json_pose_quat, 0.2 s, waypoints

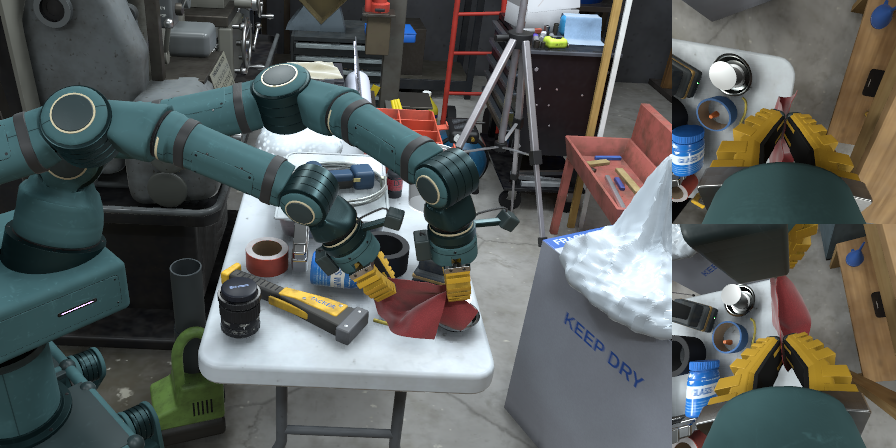R 554 424 170, 39 46 -80, 71 -70 -7, 0. L 633 505 170, 10 20 -97, 71 -70 -7, 0. Camera 1095 -239 772, -60 62 -51, 70 72 4
{"right": {"position": [0.554, 0.424, 0.170], "rotation": [0.152, -0.880, -0.353, -0.280], "gripper": 0.000}, "left": {"position": [0.633, 0.505, 0.170], "rotation": [0.072, -0.919, -0.378, -0.086], "gripper": 0.000}}

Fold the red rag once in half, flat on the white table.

{"right": {"position": [0.554, 0.424, 0.169]}}
